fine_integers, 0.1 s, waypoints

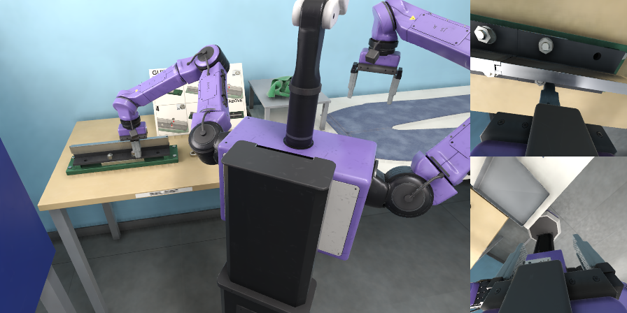R 337 -128 1168, 0 0 -100, 0 -100 0, 94. L 187 632 861, 0 -1 -100, 57 -82 1, 0. Base. Camera -576 -134 1527, 75 35 -56, 42 -91 -1
33691,-12756,116783,-31389,1,14,9400,18672,63249,86096,29898,9413,6,0,0,0,0

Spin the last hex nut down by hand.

33542,-12440,116808,-31415,4,-5,9400,16802,66026,86027,29958,9528,56,48,-17,0,20
